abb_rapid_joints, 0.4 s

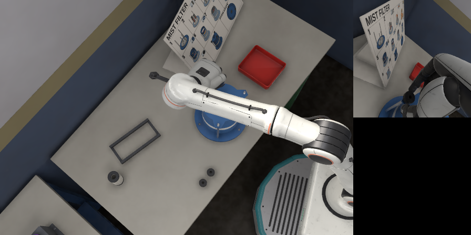R joints 6 29 70 -71 109 70, 655 -203 1055, 1 -1 -100, -31 -95 0, 17, tips 22 40 177, 22 94 178, 9 61 105, -14 57 93, -30 55 85. Torso joints 461. Camera 474 298 2308, 18 -27 -95, -95 -29 -9
MoveAbsJ [6.4,28.8,70.1,-71.2,108.5,70.4], vmax, fine, tool0;
g_MoveTo 16.6;
Set_thumb [21.6,39.6,176.6];
Set_index [21.7,93.7,178.3];
Set_middle [8.9,61.4,105.3];
Set_ring [-13.9,57.0,93.3];
Set_little [-30.5,55.3,85.0];
Set_torso [460.7];

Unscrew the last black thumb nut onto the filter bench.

MoveAbsJ [6.4,32.5,64.8,-74.4,116.8,70.1], vmax, fine, tool0;
g_MoveTo 16.1;
Set_thumb [21.5,39.7,176.6];
Set_index [21.6,92.7,178.1];
Set_middle [8.8,61.3,105.0];
Set_ring [-13.9,57.0,93.2];
Set_little [-30.3,55.3,85.0];
